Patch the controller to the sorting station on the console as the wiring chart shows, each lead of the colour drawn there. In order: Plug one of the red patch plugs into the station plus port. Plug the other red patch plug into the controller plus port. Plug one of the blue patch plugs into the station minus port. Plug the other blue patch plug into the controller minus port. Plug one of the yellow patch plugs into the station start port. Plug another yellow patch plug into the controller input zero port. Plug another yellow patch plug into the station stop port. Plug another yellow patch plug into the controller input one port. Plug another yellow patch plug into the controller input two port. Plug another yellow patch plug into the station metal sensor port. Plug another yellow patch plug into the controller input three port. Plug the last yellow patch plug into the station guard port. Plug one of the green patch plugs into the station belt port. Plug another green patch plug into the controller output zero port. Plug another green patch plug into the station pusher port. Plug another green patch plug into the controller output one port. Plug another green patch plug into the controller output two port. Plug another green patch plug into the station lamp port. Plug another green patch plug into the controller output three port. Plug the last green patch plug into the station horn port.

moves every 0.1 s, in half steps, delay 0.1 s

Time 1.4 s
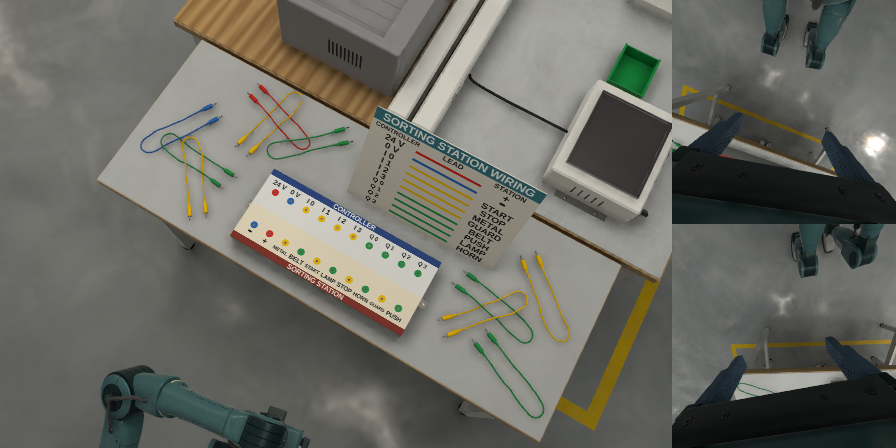C574 R547820208500600500406500534110e561777135 L473809236501600499406501534110e408789254

hold
B502501500
B506504499
B513509497
B520513495
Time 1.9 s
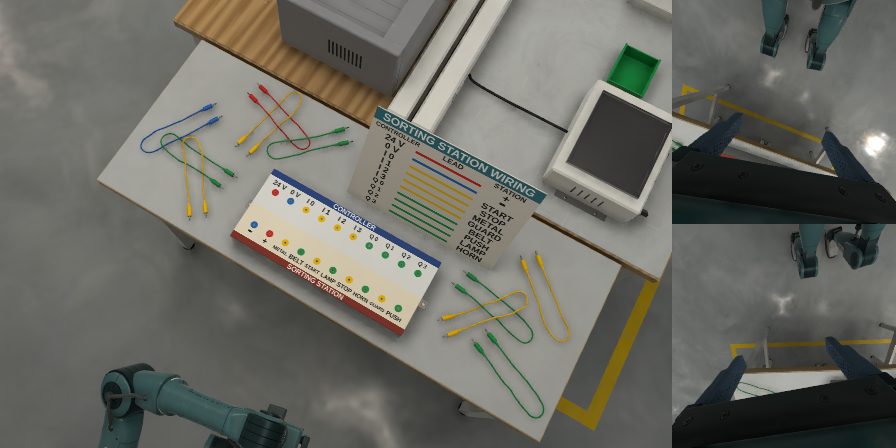C574 R546820211500600500406500534110e560777138 L472809239501600500406501534110e407789257

B526517494
B532521493
B538524491
B542527490
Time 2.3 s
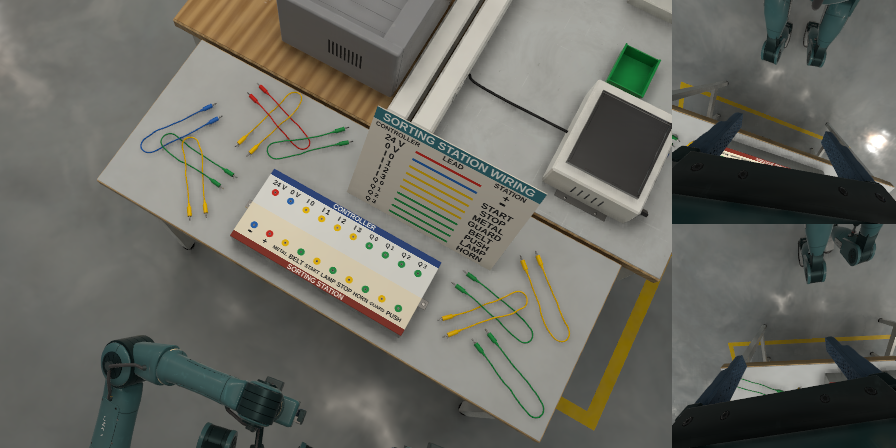C574 R544820222500600500407500536110e557777146 L471809251501600500407501536110e406789268

B546530489
B550533489
B553534488
B555535487
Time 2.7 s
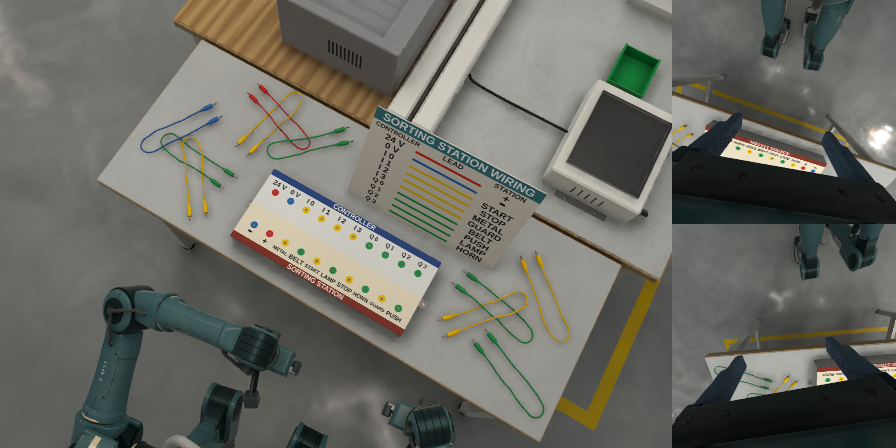C574 R540820243500600500408500539110e551777166 L468809274501600500408501539110e404789292

B557537487
B558537487
B558537487
B557536487
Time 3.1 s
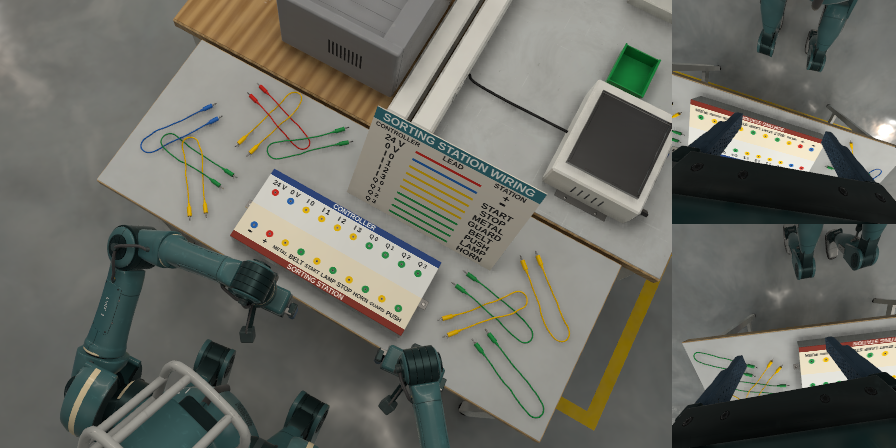C574 R537820268500600500410500543110e545777190 L467809302501600499410501543110e404789322

B555536487
B553534487
B550532488
B546530490
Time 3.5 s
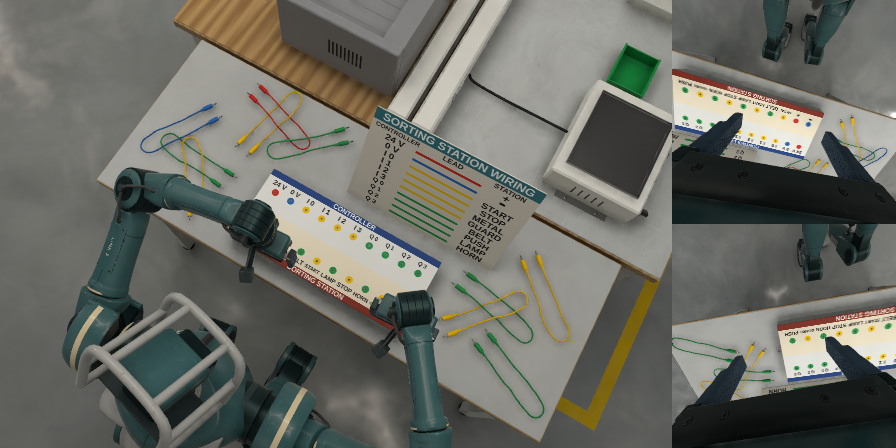C574 R536820291500600500411500546110e540777214 L466809329501600499411501546110e404789352

B542527491
B537524491
B532521492
B526517494
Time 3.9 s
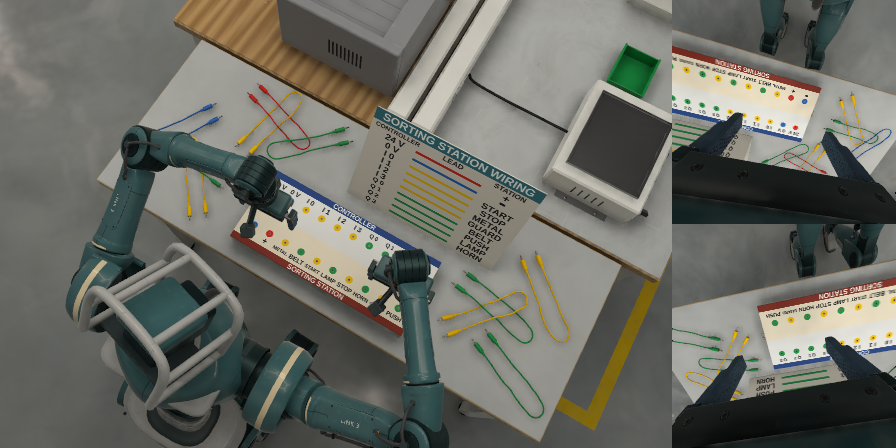C574 R535820311500600500413500549110e537777236 L467809350501600499413501549110e405789379

B519513496
B513508497
B506504498
hold
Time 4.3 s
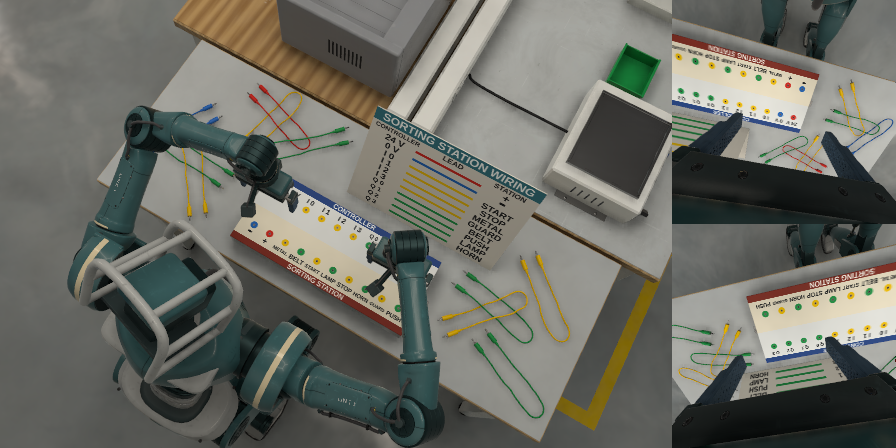C574 R535820317500600500413500550110e536777242 L467809357501600499413501550110e406789386

hold
hold
hold
hold
L501500498498500499500
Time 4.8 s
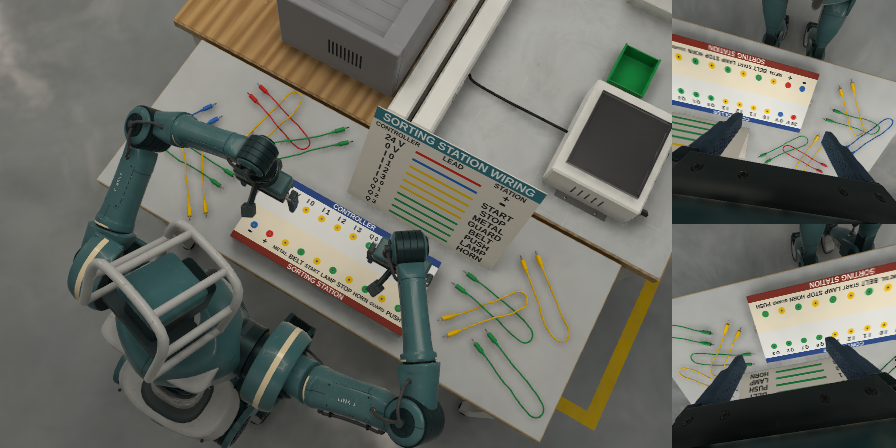C574 R535820317500600500413500550110e536777242 L467809357501600499413501550110e406789386

L502502494496500499500
L506504489493498497500e497500501
L511506483489496496500e496498500
L513506477486494492500e495500502
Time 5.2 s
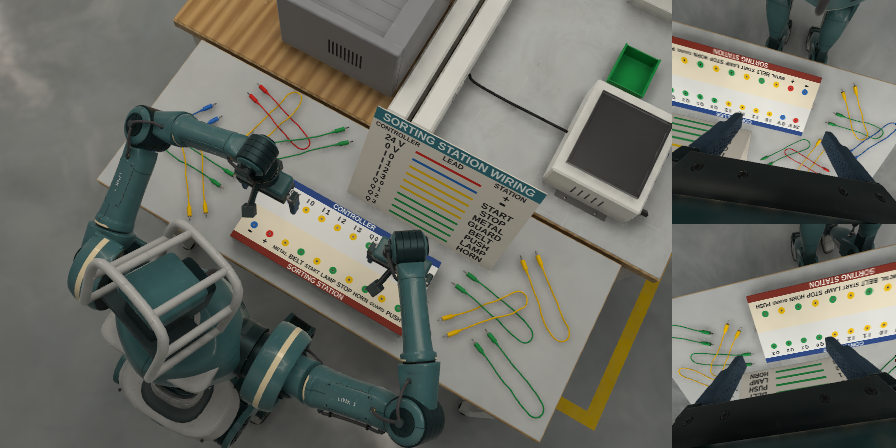C574 R534820317500600500413500550110e536777242 L468810355502600495413504549110e405789386

L516506470482494491500e494502504
L518506464478492491500e494502504
L520504458473490492500e492502503
L521502455469488491500e492502505
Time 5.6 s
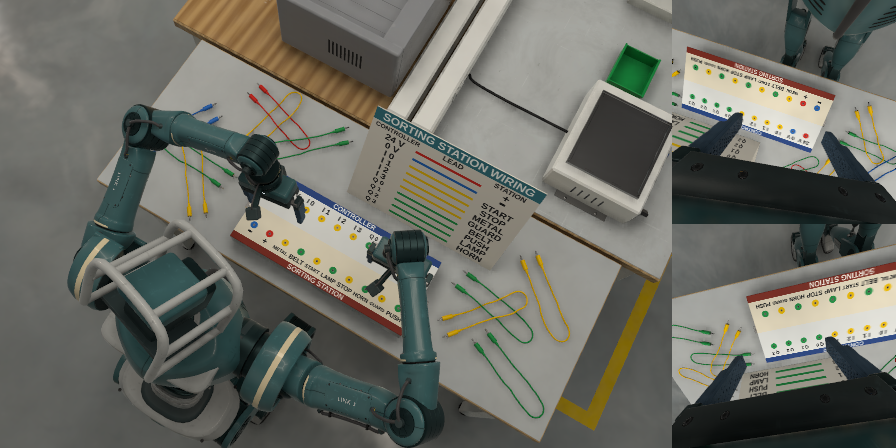C574 R534820317500600500413500550110e536777242 L471811348509598481411516542110e404789387

L525498452465486491500e489502507
L528494449460482491500e489504507
L529486447456480492500e486504508
L531478446453476493500e486504508
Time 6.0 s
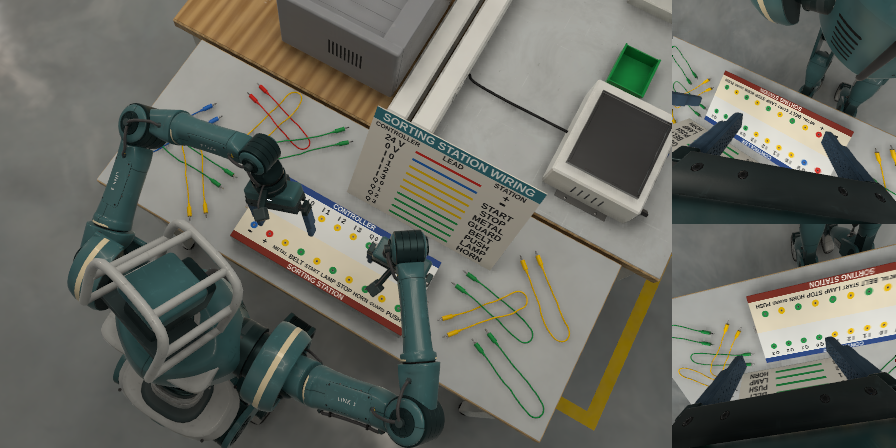C574 R535820317500600500413500550110e536777242 L477810338519588457409532525110e402789388

L534470449449472494500e485506507
L539464455446468495500e484506509
L543456465441466497500e484506509
L546450475438462500500e482506508
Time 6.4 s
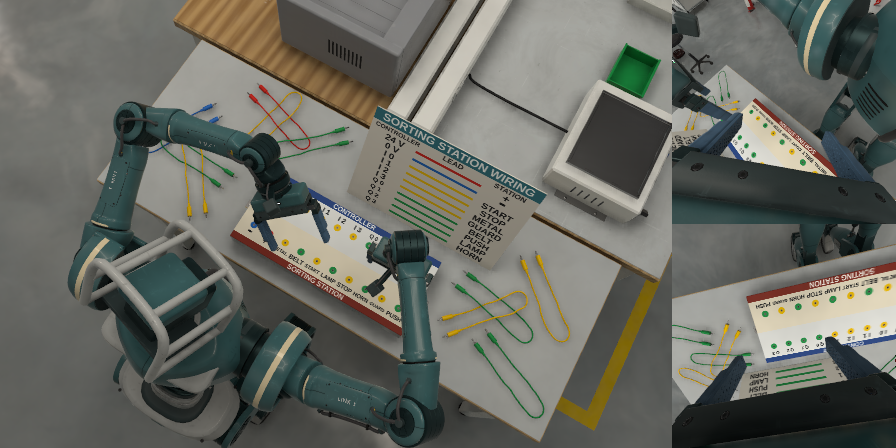C574 R535820317500600500413500550110e536777242 L485804328535566433409539490110e399790389

L551446489435458503500e481506510
L554444505434456505500e481506510
L557446526433452509500e479508509
L560450546430448510500e480508507
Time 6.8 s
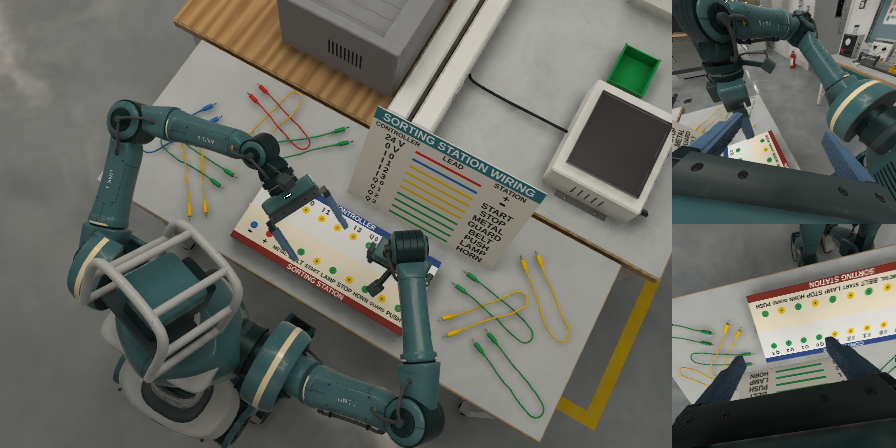C574 R534820317500600500413500550110e536776242 L496792327558531425418521446110e396791391

L561456566429446512500e480506507
L558468588429444514500e480508507
L554484606430440514500e480508507
L544502621432438517500
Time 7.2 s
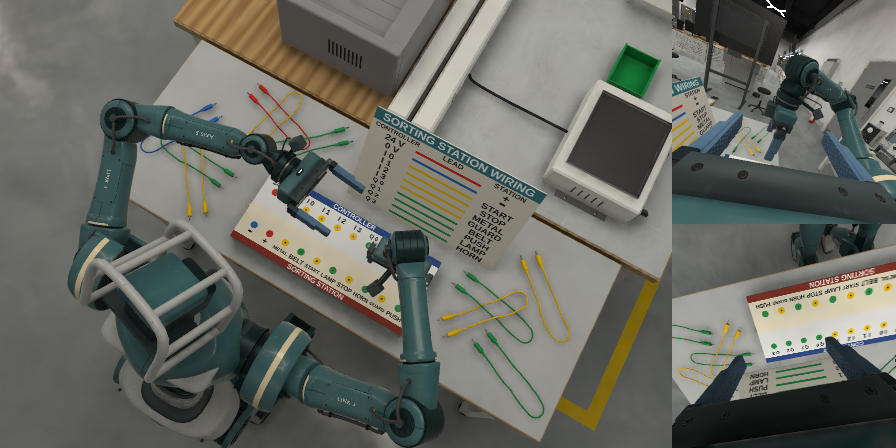C574 R534820317500600500413500550110e536777242 L508785343584502446448477418110e391792392

L533518634432436517500
L522536645436434516500e481506506
L507554652442432519500e483504506
L490572657450430519500e483500504
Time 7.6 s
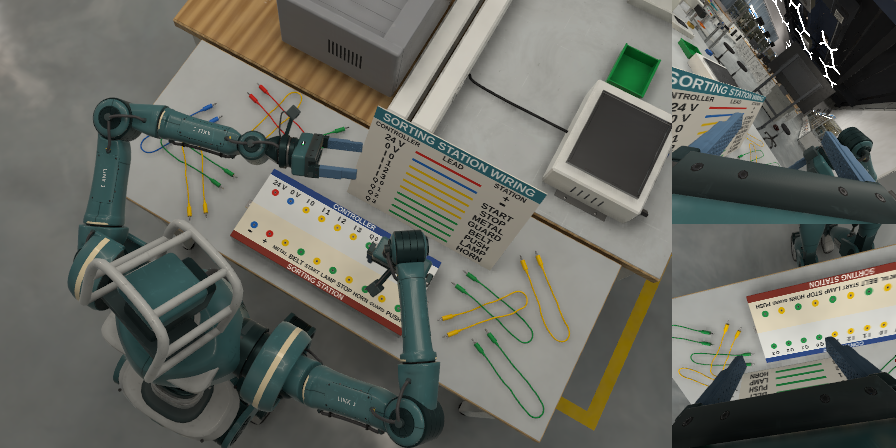C574 R535820317500600500413500550110e536776242 L513792377600499499499428430110e386794394

L471582656458428520500e485496501
L452586655467428524500e486492497
L433586648478428530500e489488496
L415582641487428536500
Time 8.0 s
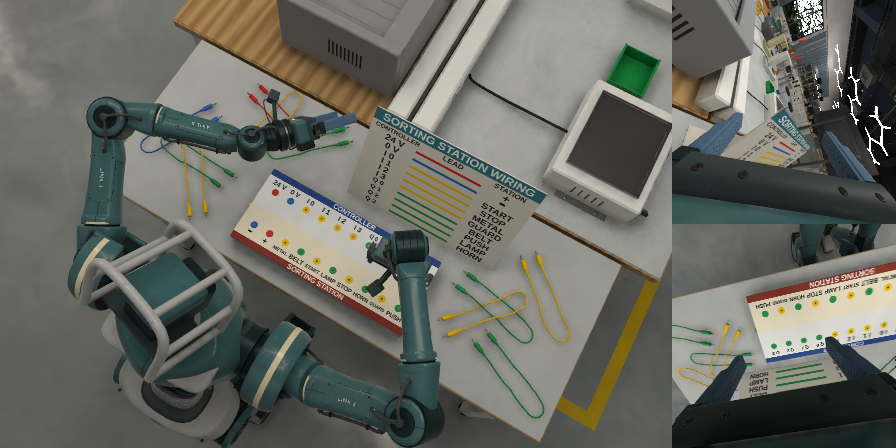C574 R534820317500600500413500550110e536777242 L503811409585522548542417463110e383793394

L398574628493432540500
L386564615498436546500
L376552601501442549500
L372538584500448551500e498474489
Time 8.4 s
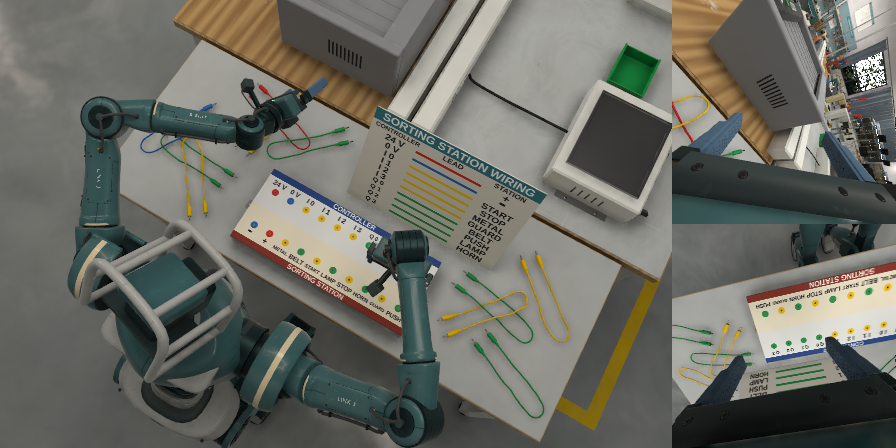C574 R534820317500600500413500550110e536777242 L482824431548543576574433491110e381790393

L371524569498452551500e499472487
L378512550497456548500e501474487
L384506535496460545500e502478490
L395498524493466542500e500478489
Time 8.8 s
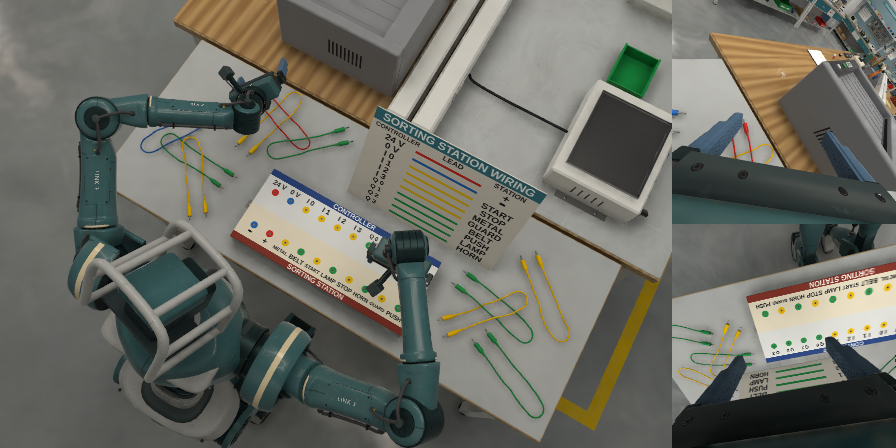C574 R534820317500600500413500550110e536777242 L451830445497555583591467525110e380784390

L406492516490472537500e500480489
L420490508490476533500e502484490
L435488503492478527500e503488493
L449490498492482521500e502490494
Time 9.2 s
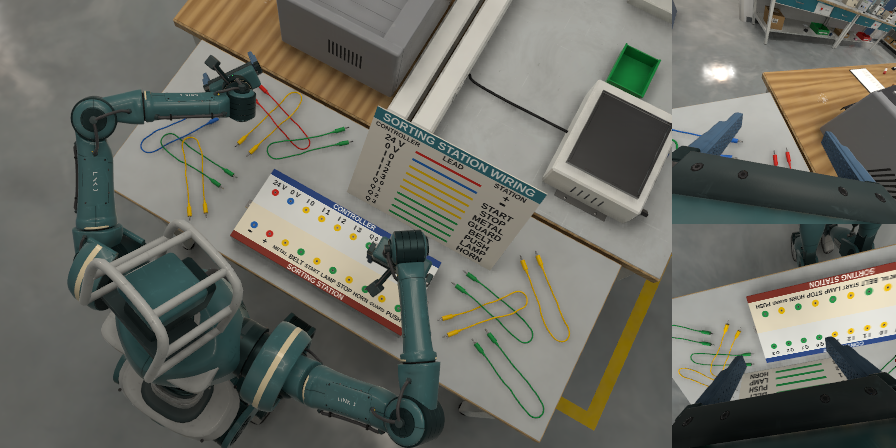C574 R534820317500600500413500550110e536777242 L435828446470557576590489543110e379781388

L462490498494488515500e500492494
L475494499496492511500e500494496
L487498499
L496498499499498502500
